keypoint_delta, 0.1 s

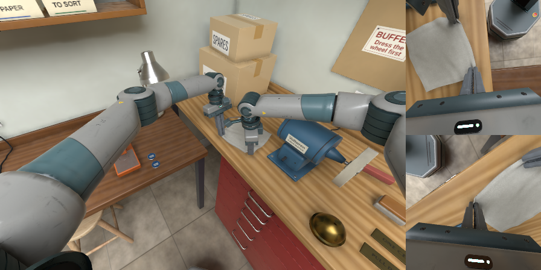R 214 590 485, 20 98 2, 12 -5 99, 4. L 92 589 602, 19 96 -19, -82 5 -56, 4. Camera 606, 0 71 71, 100 0 0

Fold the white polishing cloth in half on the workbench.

R501504503499500495500500504 L503503501495501498502500503
